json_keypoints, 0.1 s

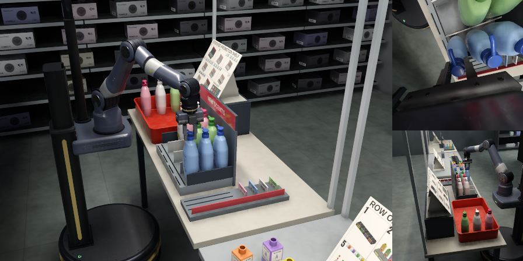R 357 -472 1033, 0 0 -100, 100 -1 0, 31. Base. Camera -111 -1963 1799, 29 86 -43, 95 -32 -1
{"arm": {"points": [356.8, -471.5, 1153.1, 331.4, -471.4, 1033.0, 382.5, -472.1, 1033.1]}, "base": [0.0, 0.0, 0.000]}

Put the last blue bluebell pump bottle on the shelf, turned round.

{"arm": {"points": [356.2, -470.7, 1147.7, 321.3, -470.6, 1027.6, 391.4, -471.5, 1027.7]}, "base": [0.1, 0.2, 0.000]}
